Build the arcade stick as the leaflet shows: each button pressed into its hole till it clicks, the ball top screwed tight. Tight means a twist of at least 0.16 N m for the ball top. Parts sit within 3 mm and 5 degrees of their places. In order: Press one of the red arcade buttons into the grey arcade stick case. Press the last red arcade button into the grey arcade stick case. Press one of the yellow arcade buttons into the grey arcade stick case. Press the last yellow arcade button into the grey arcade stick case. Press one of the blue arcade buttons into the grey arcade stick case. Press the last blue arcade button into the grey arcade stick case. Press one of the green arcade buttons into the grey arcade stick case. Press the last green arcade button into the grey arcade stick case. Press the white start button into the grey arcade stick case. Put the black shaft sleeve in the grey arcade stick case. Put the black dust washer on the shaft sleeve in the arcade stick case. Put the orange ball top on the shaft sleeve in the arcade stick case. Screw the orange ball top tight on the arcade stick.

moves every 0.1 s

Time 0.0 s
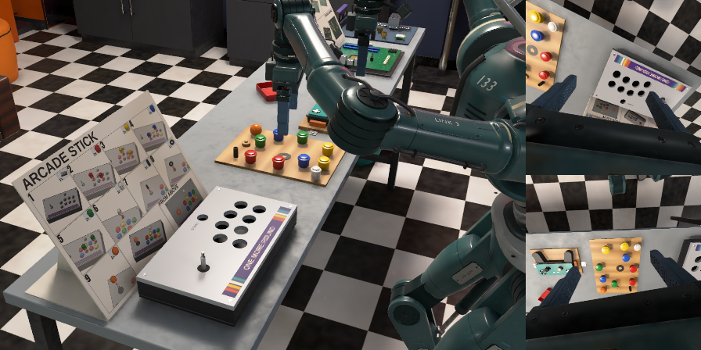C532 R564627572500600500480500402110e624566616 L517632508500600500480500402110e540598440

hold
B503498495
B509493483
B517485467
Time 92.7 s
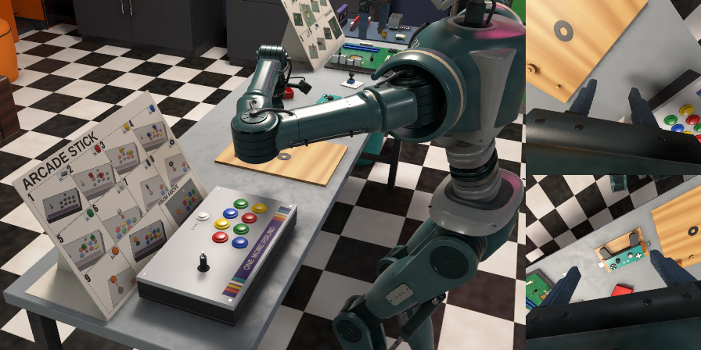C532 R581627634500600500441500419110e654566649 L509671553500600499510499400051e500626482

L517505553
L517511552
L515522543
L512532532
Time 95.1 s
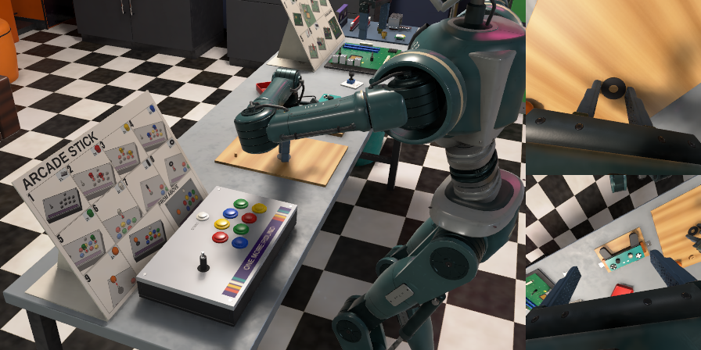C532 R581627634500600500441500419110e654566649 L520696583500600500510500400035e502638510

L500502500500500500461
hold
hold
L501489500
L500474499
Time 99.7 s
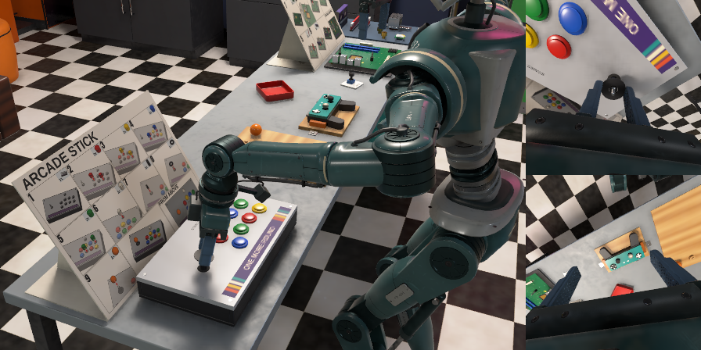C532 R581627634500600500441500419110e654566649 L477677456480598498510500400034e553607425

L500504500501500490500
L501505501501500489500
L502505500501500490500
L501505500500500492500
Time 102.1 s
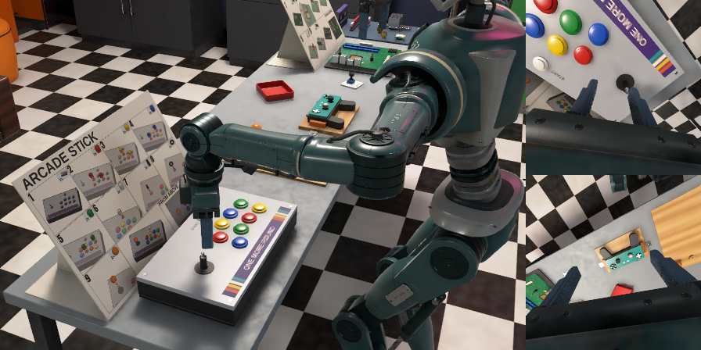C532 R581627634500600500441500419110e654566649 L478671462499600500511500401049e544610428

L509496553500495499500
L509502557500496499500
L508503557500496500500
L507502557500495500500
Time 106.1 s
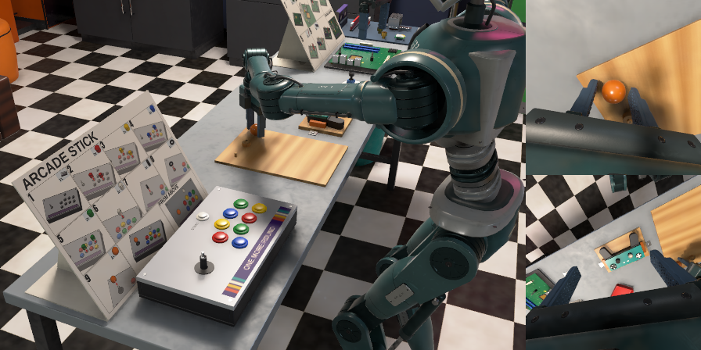C532 R581627634500600500441500419110e654566649 L501694615500600500551499414049e513634542

L500500500500500500460
L500500500500500500460
L500500500500500500460
L500500500500500500463
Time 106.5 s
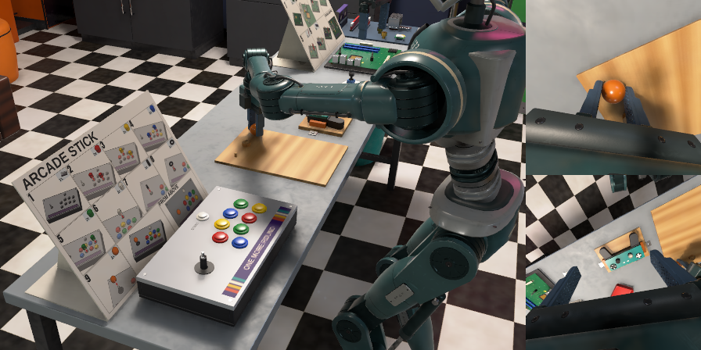C532 R581627634500600500441500419110e654566649 L501694615500600500551500414034e513634542

hold
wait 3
L500486500
L500472500
L499458495
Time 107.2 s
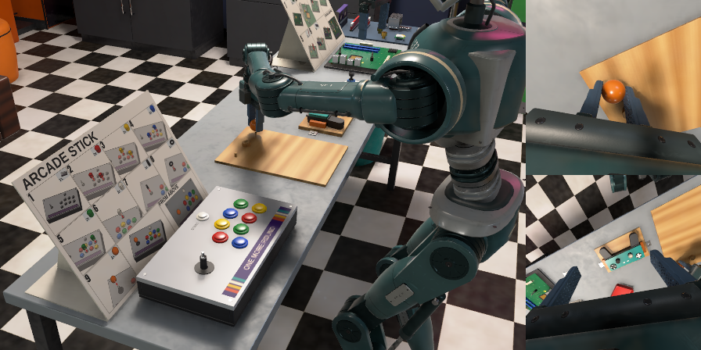C532 R581627634500600500441500419110e654566649 L501689615500600500551500414033e512631541

L498454486500499500500
L495461473500496500500
L494475461500493499500
L492487451500491499500
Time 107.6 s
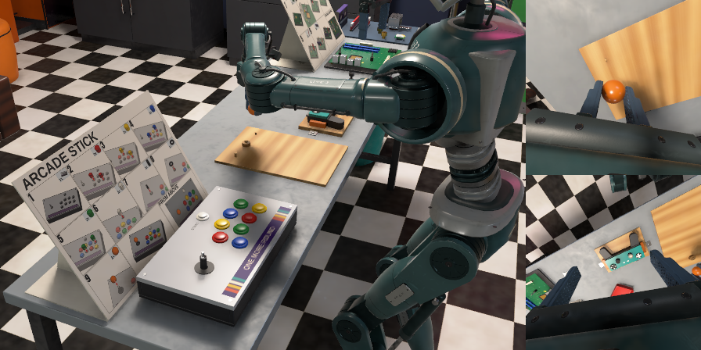C532 R581627634500600500441500419110e654566649 L499673605500600500555500416033e505625530

L491493446499491500500
L491497444499491500500
L492499444499492499500
L492500444499491499500
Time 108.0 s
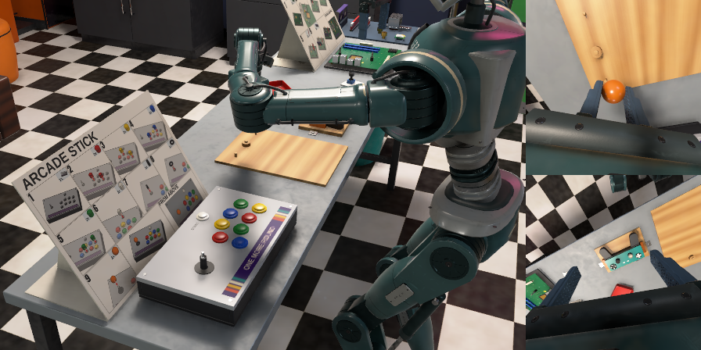C532 R581627634500600500441500419110e654566649 L496671586499600500564501423033e499626508

L492500444500491499500
L491500444500491500500
L491500444499491500500
L492498445499491499500
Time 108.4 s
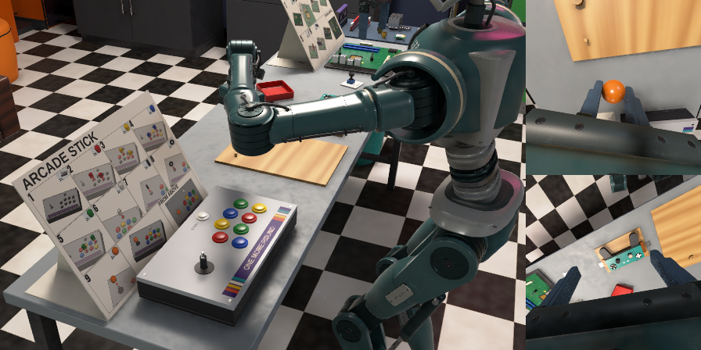C532 R581627634500600500441500419110e654566649 L492671562499600500573501432033e499626485

L493497446500492499500
L493497446500492500500
L493498447499492500500
L493498447499491500500
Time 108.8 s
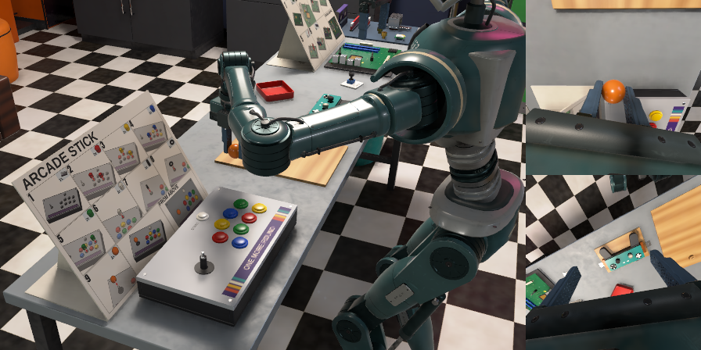C532 R581627634500600500441500419110e654566649 L488670537500600500582500443033e506623464

L493498447500491499500
L492497447500491500500
L491497446499492500500
L492498445499492500500
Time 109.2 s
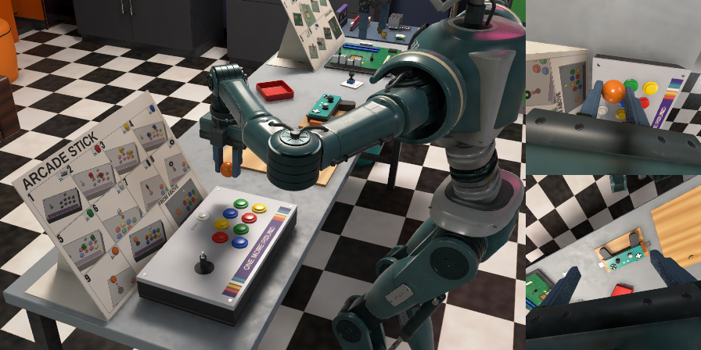C532 R581627634500600500441500419110e654566649 L485669515500600500588500453033e517619447

L492498444500491500500
L493499444500491500500
L494499445500491500500
L493499445500492500500
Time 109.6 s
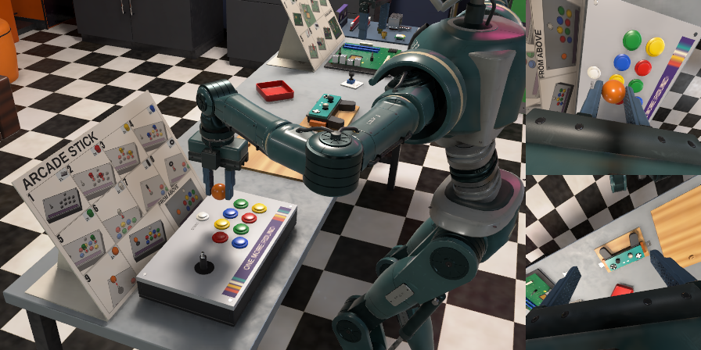C532 R581627634500600500441500419110e654566649 L482668491500600500594500465033e531613435

L493499444500492500500e529492483
L493499444499491500500e526496486
L493499446499491500500e523495489
L494500451499492500500
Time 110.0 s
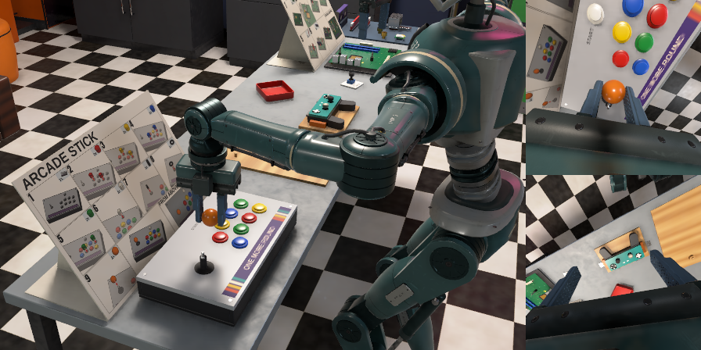C532 R581627634500600500441500419110e654566649 L479668468500600500597500477033e543610428

L495502458500493500500
L496507474500496500500
L497512488
L498510497
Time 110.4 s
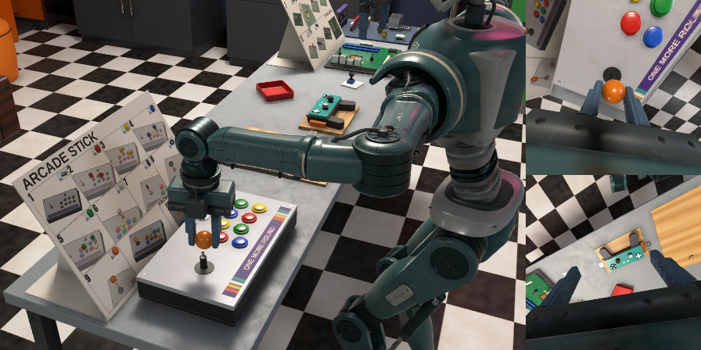C532 R581627634500600500441500419110e654566649 L477670456500600500599500483033e546609427

hold
hold
hold
hold
L499502500
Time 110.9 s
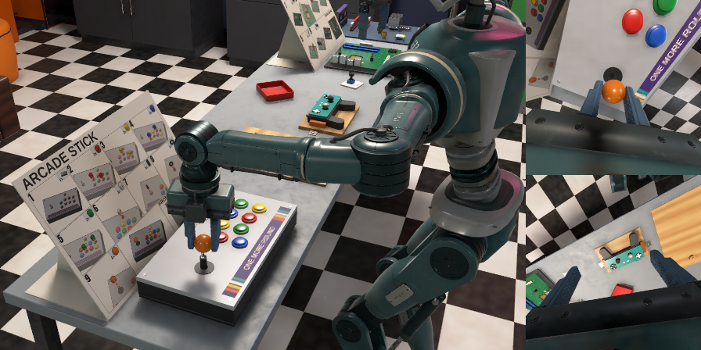C532 R581627634500600500441500419110e654566649 L477672456500600500599500483033e546609427

L498505500
L499507500
L500507500
L500505500
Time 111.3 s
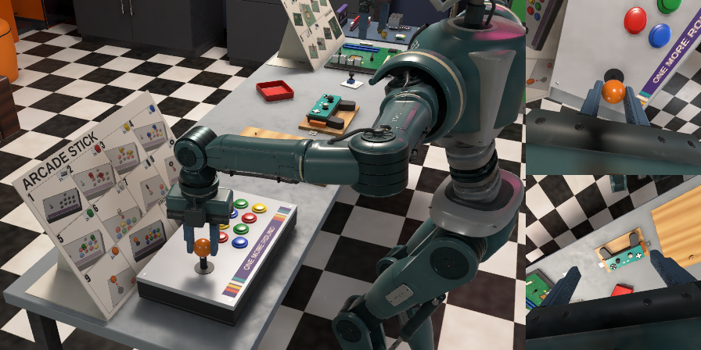C532 R581627634500600500441500419110e654566649 L476674456500600500599500483033e545609427

hold
hold
L501501500500511500500
L501501500500525500500
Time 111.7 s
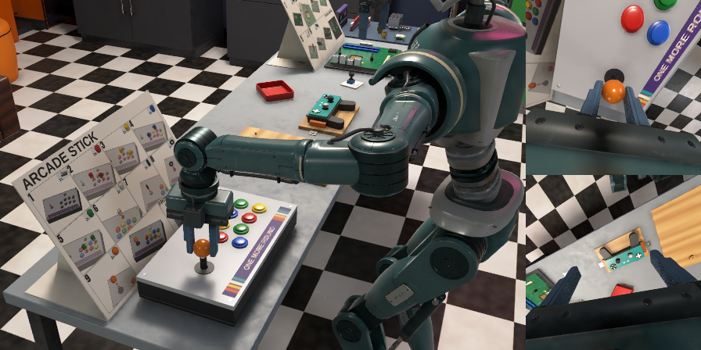C532 R581627634500600500441500419110e654566649 L476674456500600500596500473033e545609427

L501501500500540500500
L500501500500551500500e499503500
L500501500500556500500
L500501500500557500500
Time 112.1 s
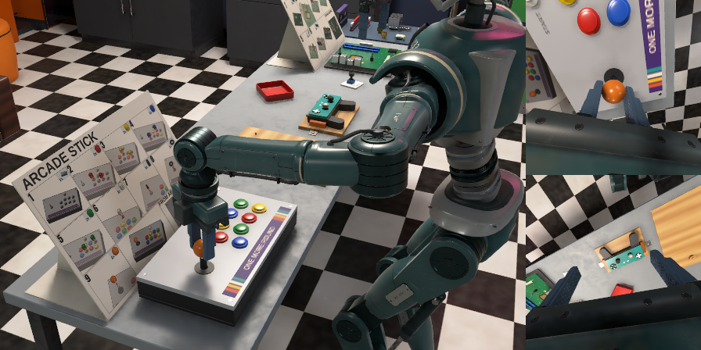C532 R581627634500600500441500419110e654566649 L476674456500600500555500416033e545609427

L500501500500557500500
L501501500500555500500e499504500
L501501500500545500500
L501501500500533500500
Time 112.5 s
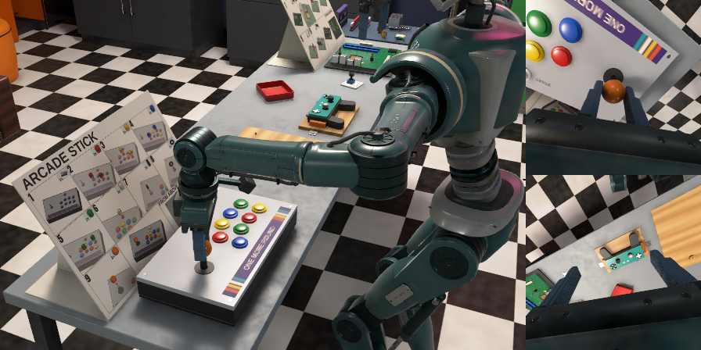C532 R581627634500600500441500419110e654566649 L476674455500600500493500400033e545610427

L501501500500519500500
hold
hold
hold
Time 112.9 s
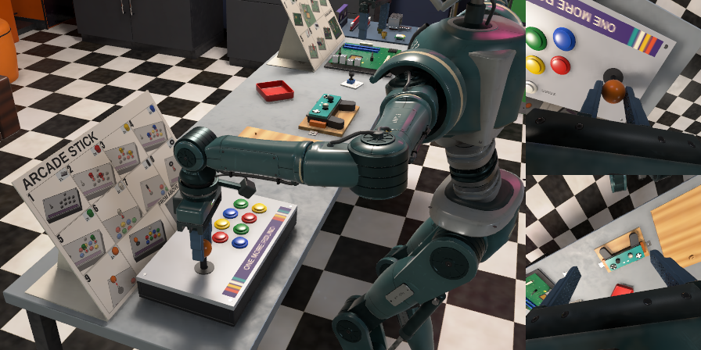C532 R581627634500600500441500419110e654566649 L476674455499600500476500403033e545610427

L501501500500488500515
L501501500500474500508
L500501500500459500500
L500500500500448500500
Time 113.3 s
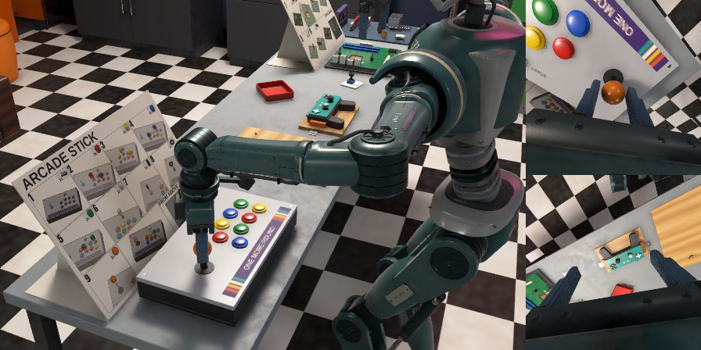C532 R581627634500600500441500419110e654566649 L476675455500600500518500402041e545609427

L500500500500443500500e500500500
L500500500500442500500
L500500500500442500500
L500500500500442500500e500500500
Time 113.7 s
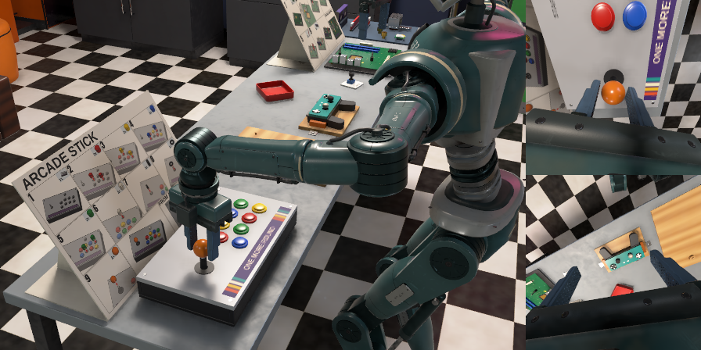C532 R581627634500600500441500419110e654566649 L476675456500600500585500448041e545609428

L500500500500442500500
L499500500500442500500
L499500500500442500500e500500500
L500500500500442500500
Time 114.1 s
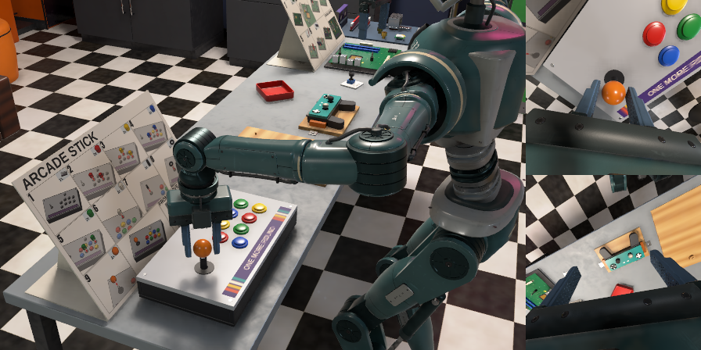C532 R581627634500600500441500419110e654566649 L476675456501600500596499528041e545609428

L500500500500442501500
L500500500500442500500e502500499
L500500500500442500500
L500500500500442500500
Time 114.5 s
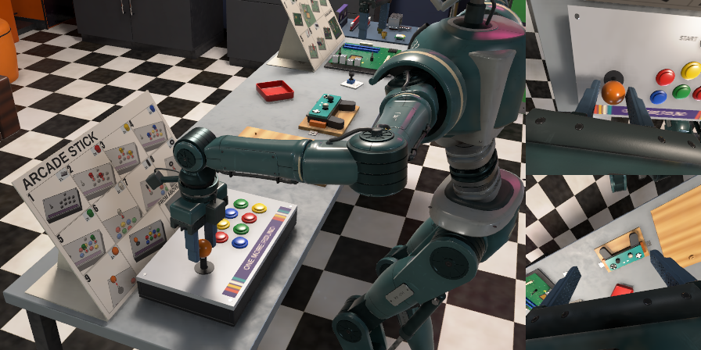C532 R581627634500600500441500419110e654566649 L476675456500600500543500590041e545609428

L500500500500442500500
L500500500500442500500e500500500
L500500500500442500500
L500500500500442500500
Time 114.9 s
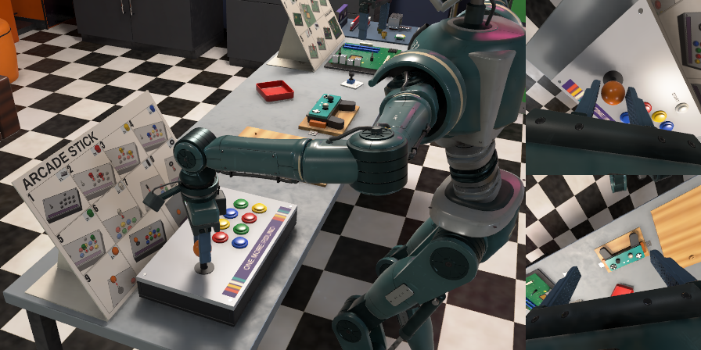C532 R581627634500600500441500419110e654566649 L476675456500600500462500592041e545608428

L500500500500442500500e499502500
L500500500500442500500
L500500500500442500500
L501501500500442500500
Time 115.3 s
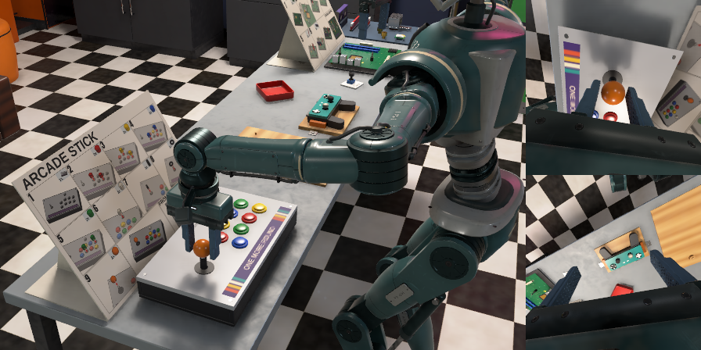C532 R581627634500600500441500419110e654566649 L476675455500600500406500533041e545608428

L500500500500442500500
L500500500500442500500e500501500
L500500500500442500500
L500500500500444500500
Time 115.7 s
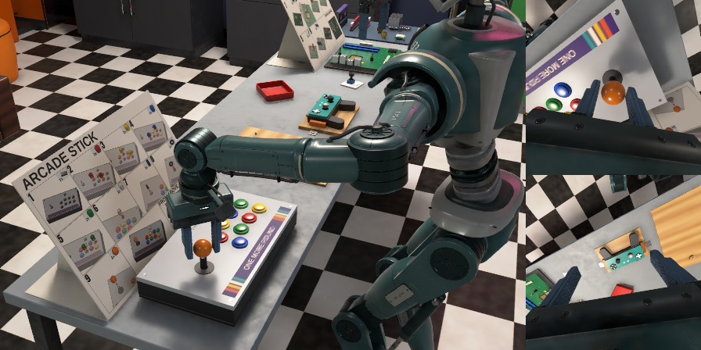C532 R581627634500600500441500419110e654566649 L476675455499600500412499452041e545608428

L500500500500453500500
L500500500500468500460
L500499500500494500500
L500499500500518500500
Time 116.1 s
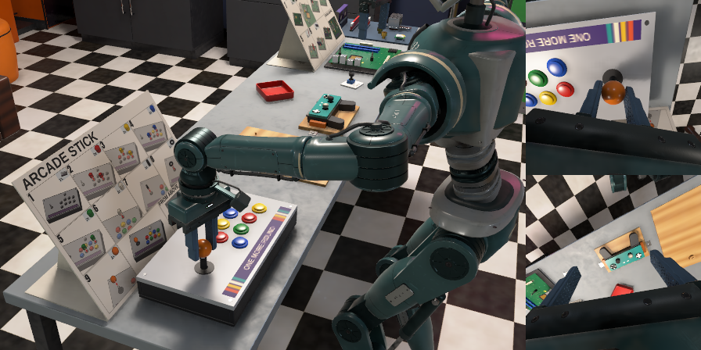C532 R581627634500600500441500419110e654566649 L476675455500600499430499428034e545607428

L500499500500539500500e501504499
L500499500500551500500
L500499500500557500500
L500500500500558500500
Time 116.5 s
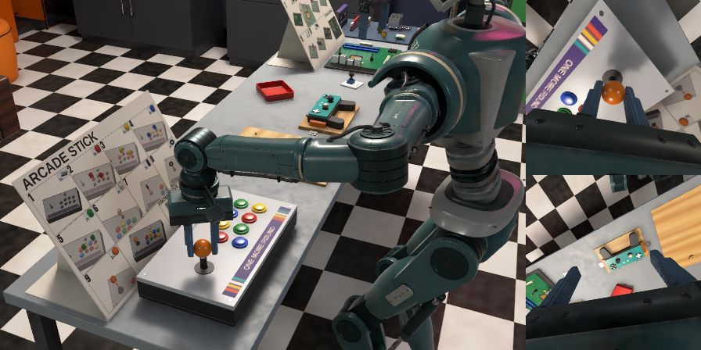C532 R581627634500600500441500419110e654566649 L476675455499600500400499493033e545608428

L500500500500558500500
L500500500500558500500e499503500
L500500500500558500500
L500500501500558500500
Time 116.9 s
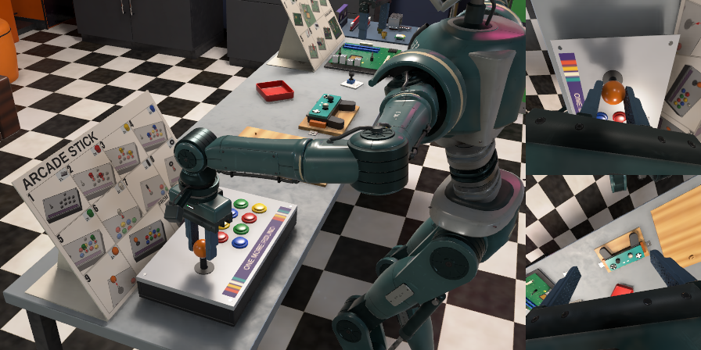C532 R581627634500600500441500419110e654566649 L476675456500600501428499569033e545608428

L500500500500558500500
L500500500500558500500e499503500
L500500500500558500500
L500500500500559500500
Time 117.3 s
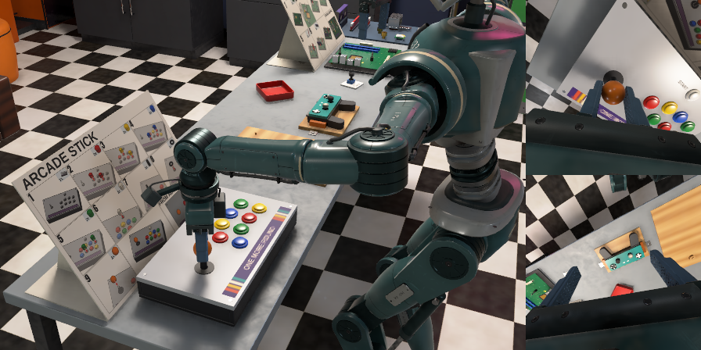C532 R581627634500600500441500419110e654566649 L476675456500600501503499600033e545609428

L500500500500559500500
L499500500500558500500e499504500
L499500500500558500500
L499500500500558501500
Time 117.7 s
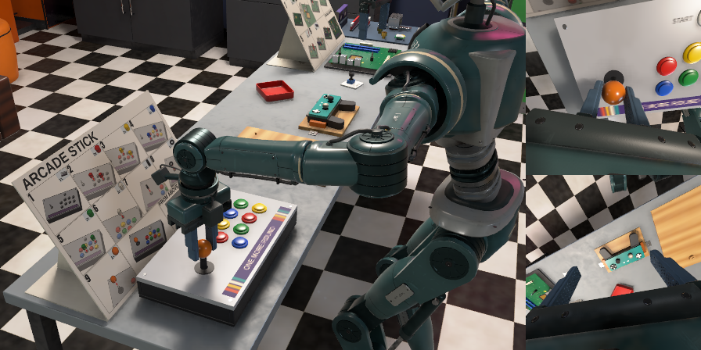C532 R581627634500600500441500419110e654566649 L476675456501600500570499572033e545609428

L500500500500558501500
L499500500500558500500
L500500500500558500500e500501500
L500500500500558501500
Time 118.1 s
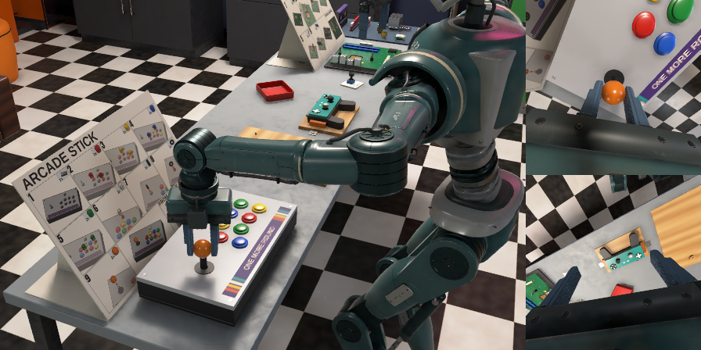C532 R581627634500600500441500419110e654566649 L476675456501600500599499486033e545609428

L500500501500558500500
L500500501500558500500e499503500
L500500501500558501500
L500500501500559500500
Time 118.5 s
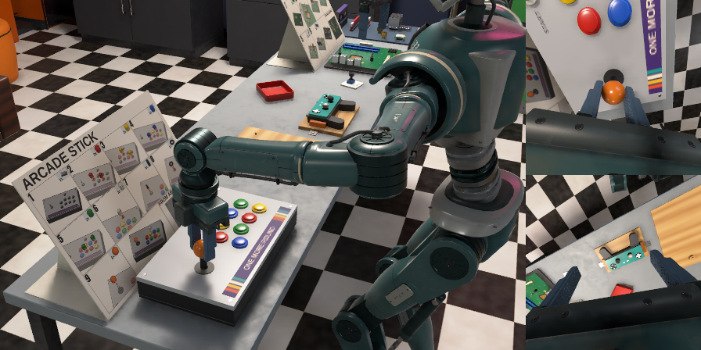C532 R581627634500600500441500419110e654566649 L476675456500600499564499424033e545610427

L500500501500558500500
L500500500501556500500
L500500500501547500500e499503500
L500500501500534500500
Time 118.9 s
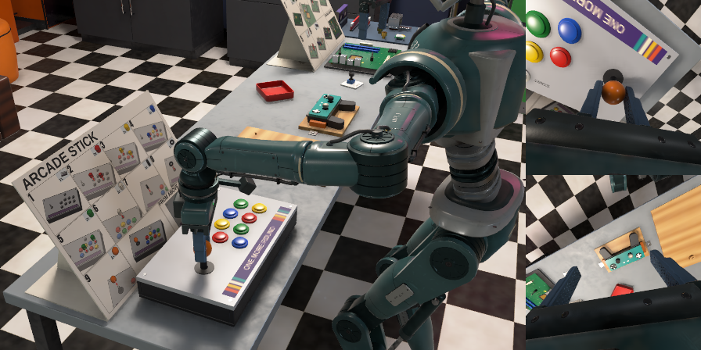C532 R581627634500600500441500419110e654566649 L476675455500600499492499400033e545610427

L500500501500519500500
hold
hold
hold
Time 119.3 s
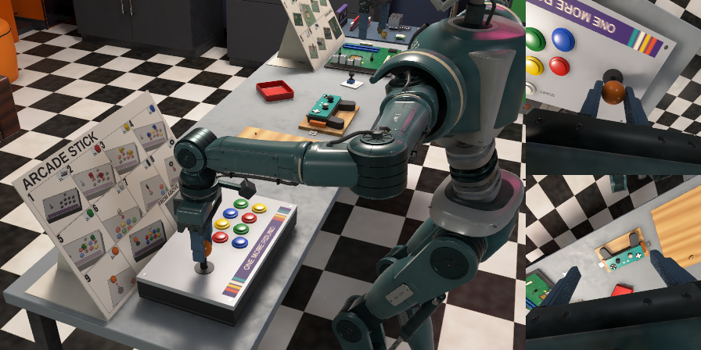C532 R581627634500600500441500419110e654566649 L476675455500600499476499403033e545610427

L500500501501488500514
L500500501501474500508
L500500499500459500500
L500500499500449500500
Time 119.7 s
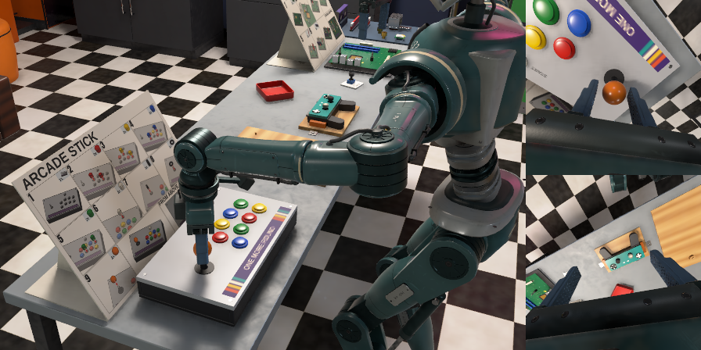C532 R581627634500600500441500419110e654566649 L476675456500600500509500400047e545609428

L500500499500444500500e500501500
L500500500500442500500
L500500500500442500504
L500500500500442500500
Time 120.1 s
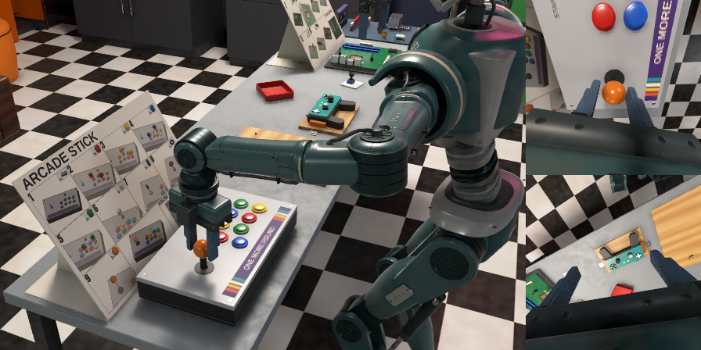C532 R581627634500600500441500419110e654566649 L476675456500600500585500447041e545609428

L500500500500442500500e499503500
L500500500500442500500
L500500500500442500500
L501500499500442500500
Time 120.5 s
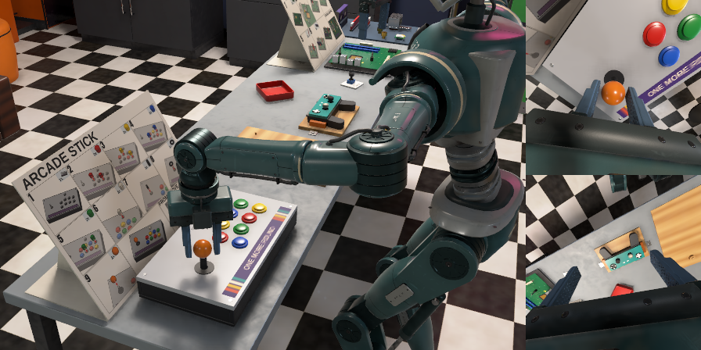C532 R581627634500600500441500419110e654566649 L476675456500600500596500528041e545609428

L500500500500442500500
L500500500500443500500e502501499
L500500500500442500500
L500500500500442500500
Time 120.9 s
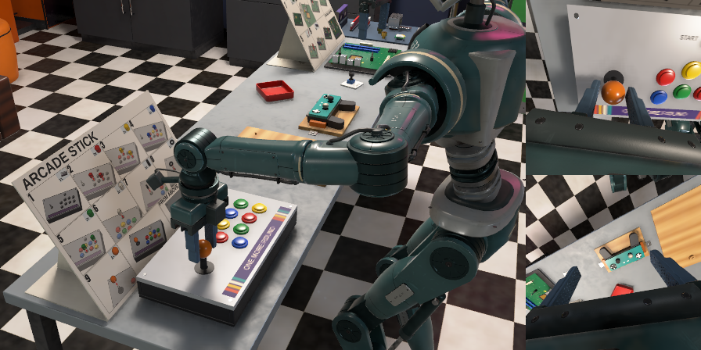C532 R581627634500600500441500419110e654566649 L476675456500600500543500590041e545609428

L499500500500442500500
L499500500500442500500
L500500500500442500500e499503500
L500500501500442500500
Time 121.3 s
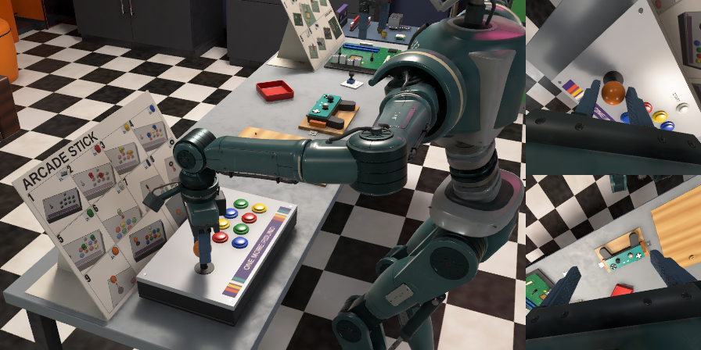C532 R581627634500600500441500419110e654566649 L476675456500600501462500592041e545609428

L500500501500442500500
L500500500500442500500
L500500500500442500500
L500500500500442500500e500500500
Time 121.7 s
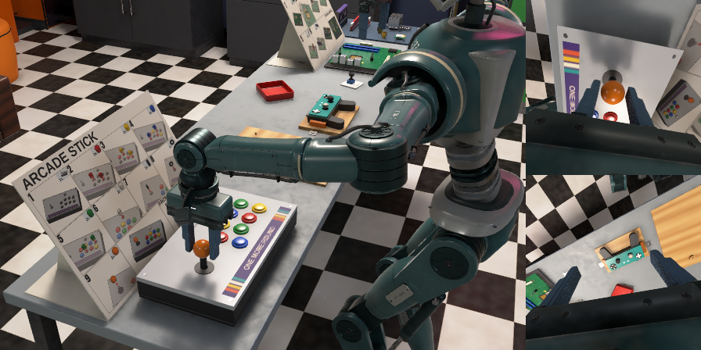C532 R581627634500600500441500419110e654566649 L476675456500600500406500534041e545608428

L500500500500442500500
L500500500500442500500
L500500500500443500500
L500500500500444500500e500500500
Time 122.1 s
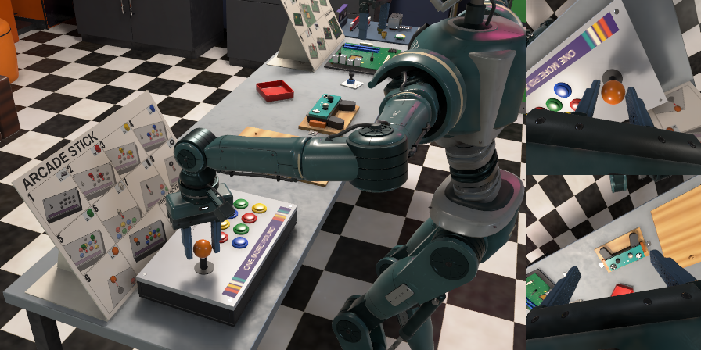C532 R581627634500600500441500419110e654566649 L476675455499600500407499463041e545607428

L500500500500453500500
L500500500500468500460
L500501500500494500500
L500500501500518500500
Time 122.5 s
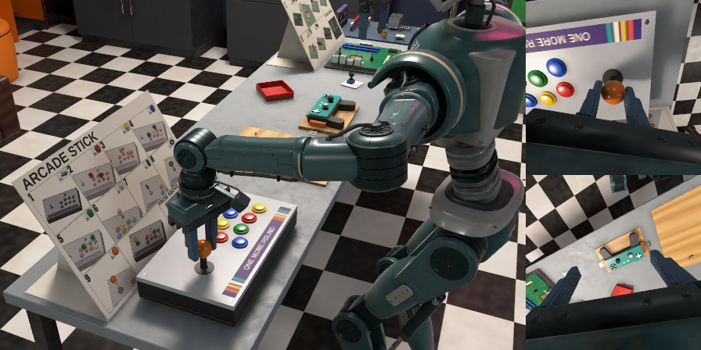C532 R581627634500600500441500419110e654566649 L476675455499600500430499429034e545607428

L500500500500539500500e499503500
L500500500500551500500
L500500500500557500500
L500500500500558500500
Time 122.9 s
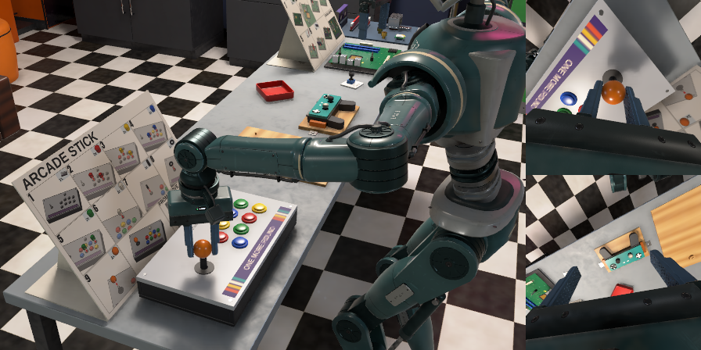C532 R581627634500600500441500419110e654566649 L476675456499600500400499494033e545608428

L500500500500558500500e499503500
L500500500500558500500
L499500500500558500500
L499500500500558500500
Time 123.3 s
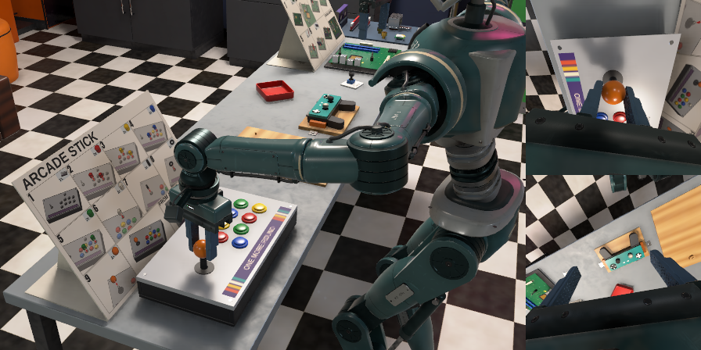C532 R581627634500600500441500419110e654566649 L476675456500600501428499570033e545608428

L499500500500558500500e499504500
L499500500500558500500
L499500500500558500500
L499501500500559500500
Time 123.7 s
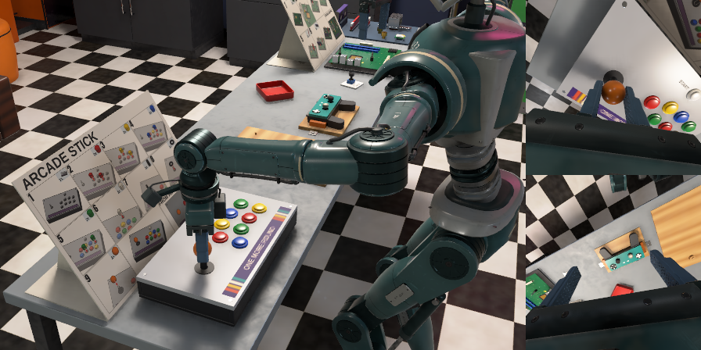C532 R581627634500600500441500419110e654566649 L476675456500600501504499600033e545609428

L499500500500559500500
L499500500500558500500e499503500
L499500501500558501500
L499500501500558501500
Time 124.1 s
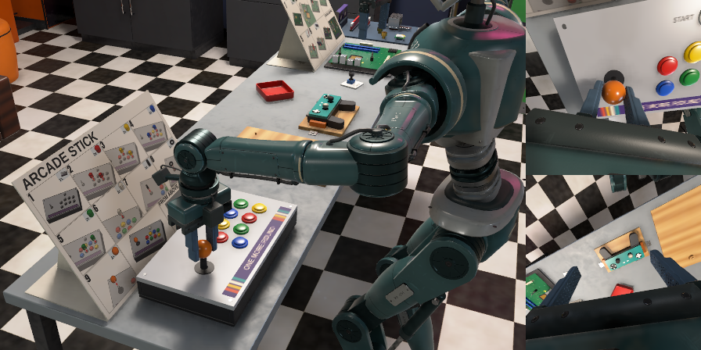C532 R581627634500600500441500419110e654566649 L476675456500600500577500564033e545609428

L499500501500558500500
L499500501500558500500
L499500501500558500500e499504500
L499500501500558500500
